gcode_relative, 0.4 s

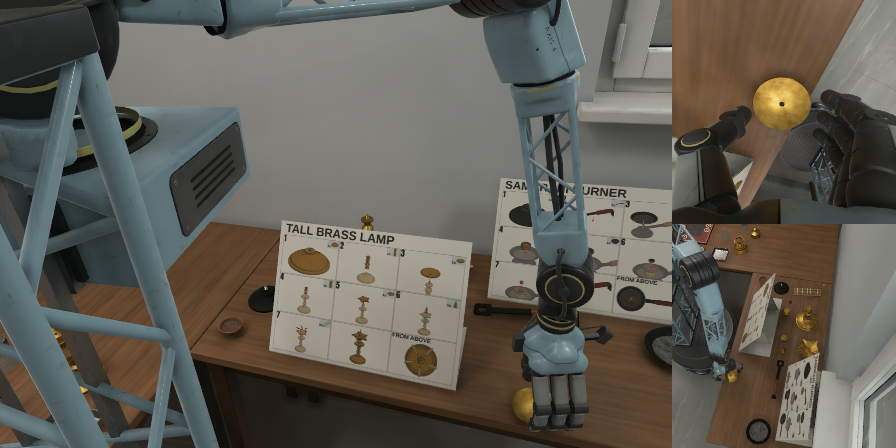R 397 -513 51, 0 0 -100, -97 -23 0, 89, tips 0 -57 176, 30 56 179, 0 56 179, -30 56 179. Camera -279 -336 805, 83 23 -50, 22 -97 -7

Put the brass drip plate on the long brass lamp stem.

G91 G1 X1.1 Y-0.5 Z-0.4 A-0.1 B0.1 C16.6 S107.5
M100 (thumb) 0.0 -4.3 -0.6
M100 (index) 0.0 4.3 0.0
M100 (middle) 0.0 4.5 0.0
M100 (ring) 0.0 4.3 0.0
